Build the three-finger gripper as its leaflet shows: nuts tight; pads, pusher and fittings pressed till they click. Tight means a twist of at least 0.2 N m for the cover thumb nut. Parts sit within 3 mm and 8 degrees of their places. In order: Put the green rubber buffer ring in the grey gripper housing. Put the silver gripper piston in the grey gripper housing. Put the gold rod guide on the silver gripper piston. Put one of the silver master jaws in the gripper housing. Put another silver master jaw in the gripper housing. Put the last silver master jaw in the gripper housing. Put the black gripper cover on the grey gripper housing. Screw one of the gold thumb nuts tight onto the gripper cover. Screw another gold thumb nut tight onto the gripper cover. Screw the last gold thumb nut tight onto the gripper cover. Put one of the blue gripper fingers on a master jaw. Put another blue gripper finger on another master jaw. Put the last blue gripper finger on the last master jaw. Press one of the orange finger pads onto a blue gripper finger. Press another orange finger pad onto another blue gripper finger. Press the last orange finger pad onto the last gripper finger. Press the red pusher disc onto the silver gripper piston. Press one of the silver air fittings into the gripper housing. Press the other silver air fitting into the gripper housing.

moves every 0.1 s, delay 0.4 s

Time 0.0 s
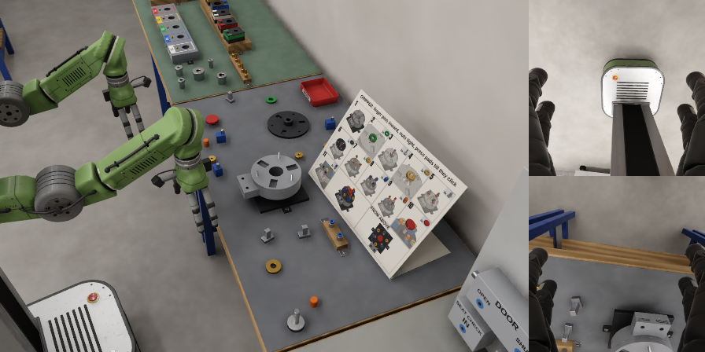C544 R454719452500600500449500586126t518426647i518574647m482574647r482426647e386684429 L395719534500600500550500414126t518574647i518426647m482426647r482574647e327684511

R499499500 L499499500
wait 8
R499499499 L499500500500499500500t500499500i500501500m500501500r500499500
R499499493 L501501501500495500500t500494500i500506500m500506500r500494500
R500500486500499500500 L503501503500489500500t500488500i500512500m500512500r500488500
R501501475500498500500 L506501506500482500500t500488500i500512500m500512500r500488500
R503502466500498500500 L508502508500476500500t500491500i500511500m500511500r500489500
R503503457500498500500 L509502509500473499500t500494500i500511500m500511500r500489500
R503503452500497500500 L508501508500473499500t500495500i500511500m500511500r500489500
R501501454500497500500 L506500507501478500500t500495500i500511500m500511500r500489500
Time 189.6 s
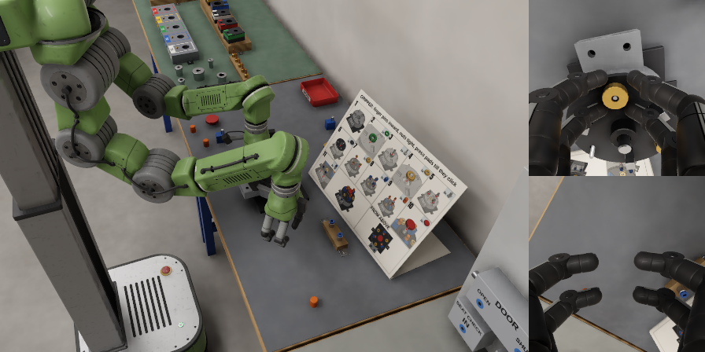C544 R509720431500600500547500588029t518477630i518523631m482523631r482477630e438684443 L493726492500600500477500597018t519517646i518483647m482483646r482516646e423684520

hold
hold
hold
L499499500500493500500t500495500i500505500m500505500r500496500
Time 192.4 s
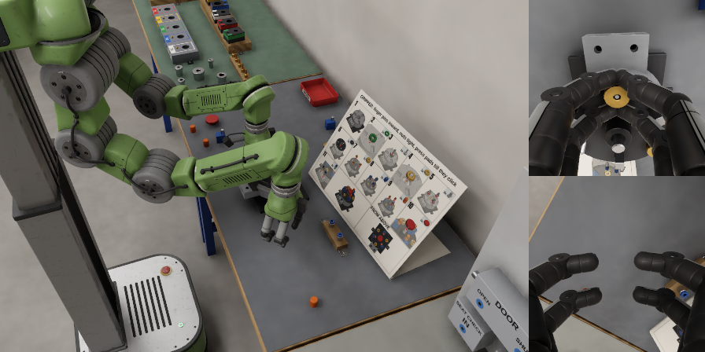C544 R509720431500600500547500588029t518477630i518523631m482523631r482477630e437684443 L493726492500600499471501596000t519505646i518494646m482495646r482506646e423684520

L500498502500556500500
L500499502501555500500t500488493
L500499501500555499500e500498499
L499499501500555499500
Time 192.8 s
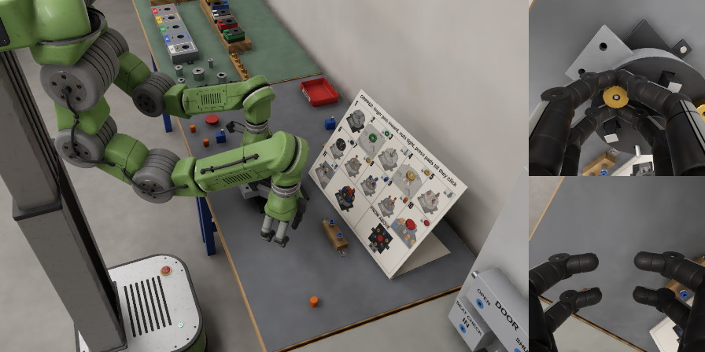C544 R509720431500600500547500588029t518477630i518523631m482523631r482477630e438684443 L493726492500600499556500583000t519504646i518494646m482495646r482505646e423682520

L499499501500555499500
L499499501500555500500
L499498501500555500500
L498498501500555499500
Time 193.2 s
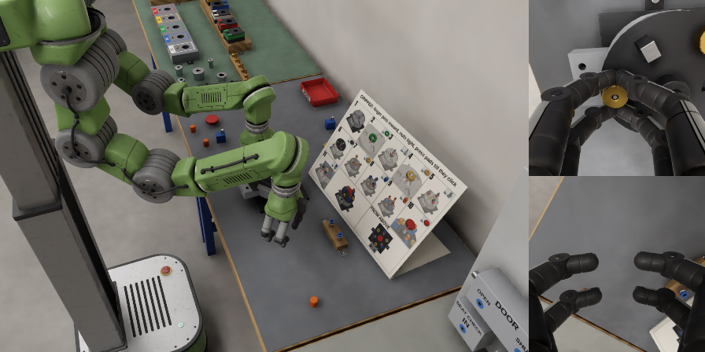C544 R509720431500600500547500588029t518477630i518523631m482523631r482477630e438684443 L493726492500600500599500517000t519504646i518494646m482495646r482506646e423681520

L498499501500556499500
L499499501500556500500
L499499501500555500500
L499499501500555499500
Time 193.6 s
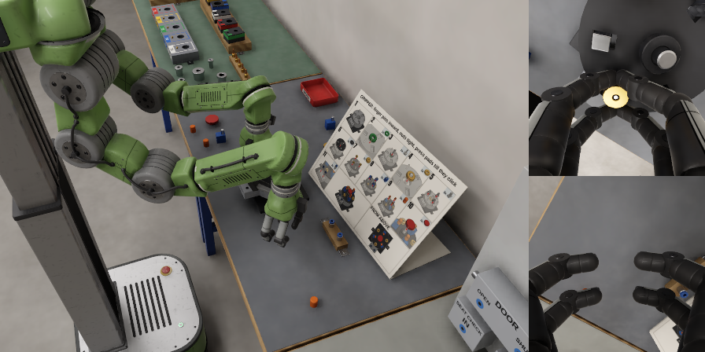C544 R509720431500600500547500588029t518477630i518523631m482523631r482477630e438684443 L492726491499600500582500442000t519505646i518494646m482495646r482506646e423679520

L500499502500555499500e501496500
L500499502500555500500
L500499502500554500500
L499499501500545500500
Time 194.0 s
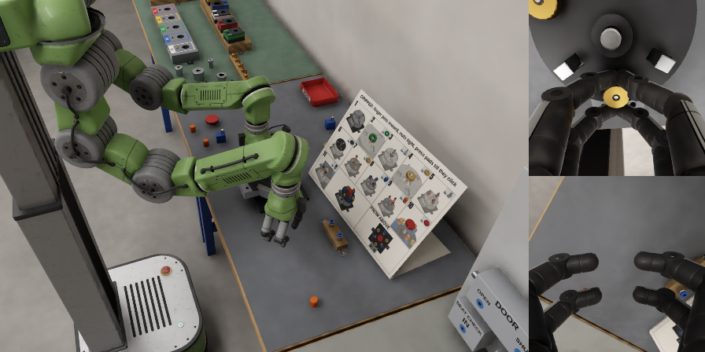C544 R509720431500600500547500588029t518477630i518523631m482523631r482477630e438684443 L492726492500600500516500401000t519505646i518494646m482495646r482506646e422676521

L499499501500533500500
L499499501500519500500
Lt499491496i500514494m500513494r500486494
Lt499490495i500516492m500515492r500484492
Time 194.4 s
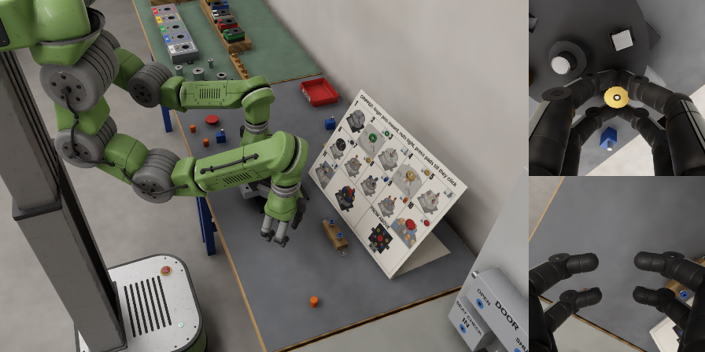C544 R509720431500600500547500588029t518477630i518523631m482523631r482477630e438684443 L492726492500600500441500419000t519505646i518495646m482495646r482506646e422674521

Lt499488494i500518491m500517491r500482491
L499499501500498500500t500490495i500515493m500514493r500485493
L499499501500491500500t500495497i500509495m500508496r500491495
L499499501500481499500t500504499i500498498m500497499r500502498
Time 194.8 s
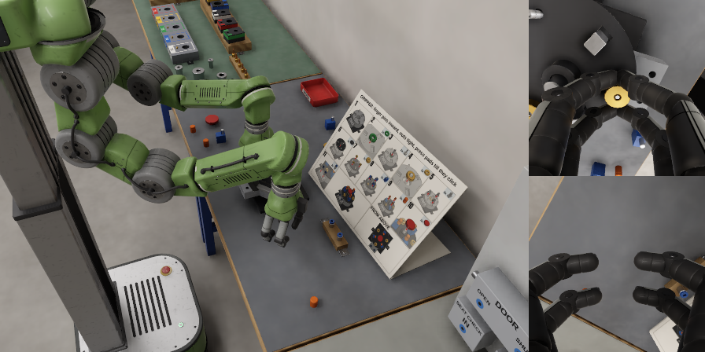C544 R509720431500600500547500588029t518477630i518523631m482523631r482477630e438684443 L492726492500600500419500441000t519505646i518495646m482495646r482506646e421673521

L499499501500467499500t499510500i500490500m500489500r500509500
L499499500500454500500i500489501m500489501r500510501
L499499500499447500500t500508501i500489502r500509502
L498499500500446500500t500503501i500495501
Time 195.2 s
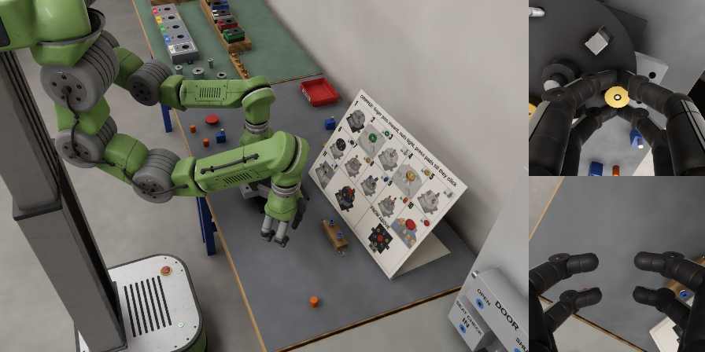C544 R509720431500600500547500588029t518477630i518523631m482523631r482477630e438684443 L492726492500600500422500437000t519506646i518495646m482495646r482506646e422673521

L498500501500446500500t500501500r500502500
L498499501500446500500
L499499501500446500500
L499499500500447500500
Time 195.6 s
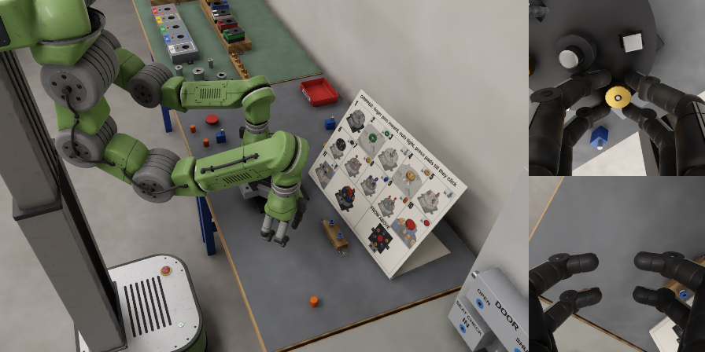C544 R509720431500600500547500588029t518477630i518523631m482523631r482477630e438684443 L493726492500600500471500404014t518516646i518485646m482485646r482515646e422675521

L499500501500447500500
L499499501500446500500
L499499501500446500500
L498499500500446500500
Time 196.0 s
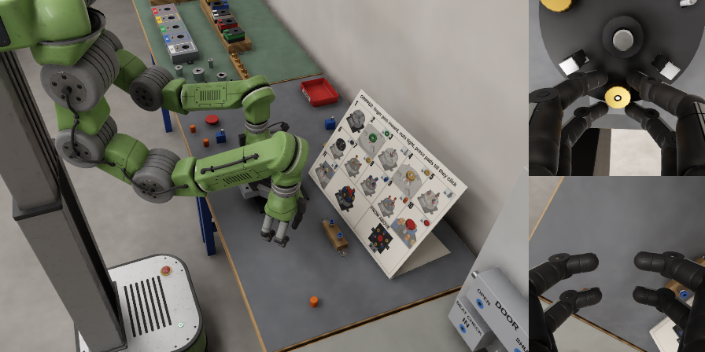C544 R509720431500600500547500588029t518477630i518523631m482523631r482477630e438684443 L492726492500600500546500411017t518516646i518483647m482484647r482517647e422678521

L498499500500446500500
L498499500500447500500
L498500501500446500500
L499499501500446499500
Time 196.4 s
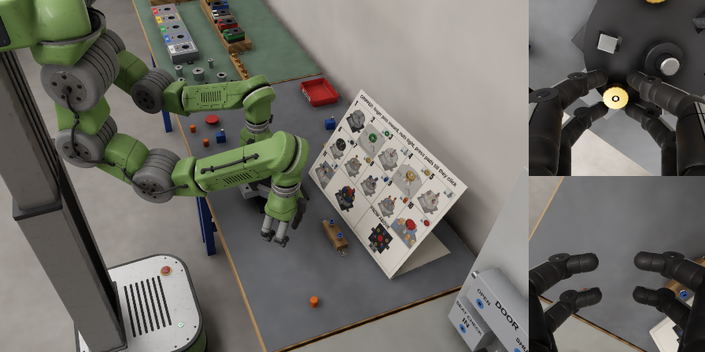C544 R509720431500600500547500588029t518477630i518523631m482523631r482477630e438684443 L493726492500600500595500468017t518516646i518483647m482484647r482517646e423680520

L499499501500446500500
L499500500499446500500
L499500501500446500500
L499500501500446500500
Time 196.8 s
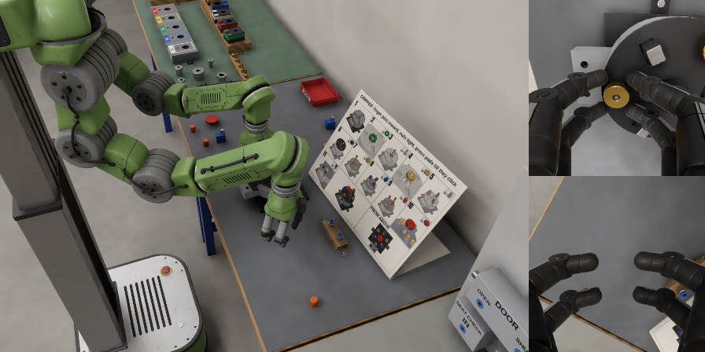C544 R509720431500600500547500588029t518477630i518523631m482523631r482477630e438684443 L493726492500600500590500544017t518516646i518483647m482484647r482517646e423682520

L499499501500446500500
L500499501499446500500
L499500500499447500500
L499499500500449500500
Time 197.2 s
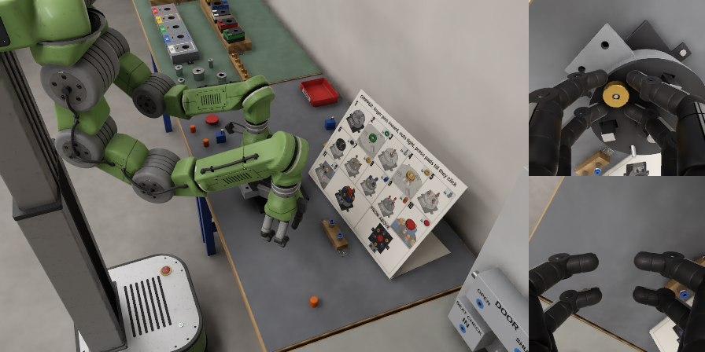C544 R509720431500600500547500588029t518477630i518523631m482523631r482477630e438684443 L493726492501600500543500590017t518516646i518483647m482484647r482516646e423683520

L498499500500459500500
L499499501500472500500
L499499501500486500500
L499499501500495500500
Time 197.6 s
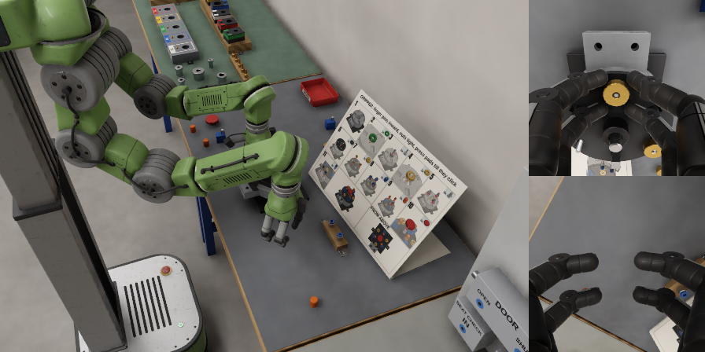C544 R509720431500600500547500588029t518477630i518523631m482523631r482477630e438684443 L493726492500600500467500594017t518516646i518483647m482484647r482516646e424684520

L498500501
hold
hold
hold
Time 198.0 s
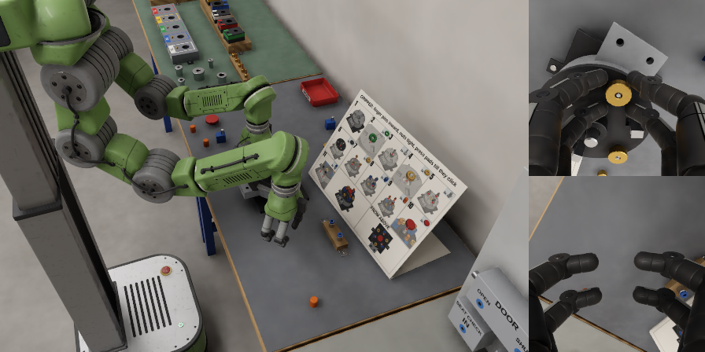C544 R509720431500600500547500588029t518477630i518523631m482523631r482477630e438684443 L493726492500600500424500565017t518516646i518483647m482484647r482516646e424684520

L498499501500492500500t500496500i500505500m500506500r500496500
L498499501500483500500
L499499501500471500500t500496500i500505500r500495500
L499498501500462499500t500496500i500506500m500506500r500495500
L498498501500457499500t500496500i500505500m500506500r500495500
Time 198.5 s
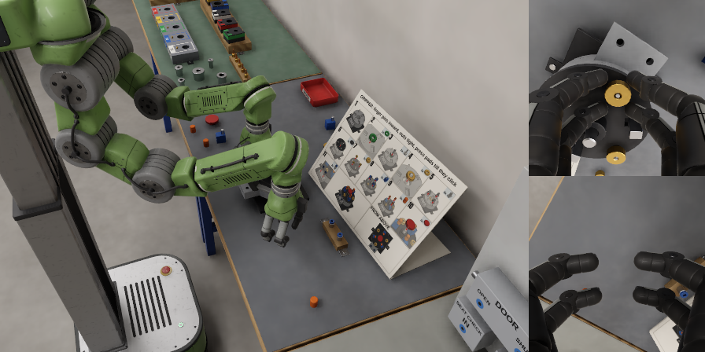C544 R509720431500600500547500588029t518477630i518523631m482523631r482477630e438684443 L493727492500600500423500564017t518516646i518483647m482484647r482516646e424684520

L498499501499458500500t500501500i500506500m500506500r500495500
L499499501499464500500i500500499r500495500
L499499501500471500500r500495500
L498500501500481500500t500493498i500507497m500508496r500494497
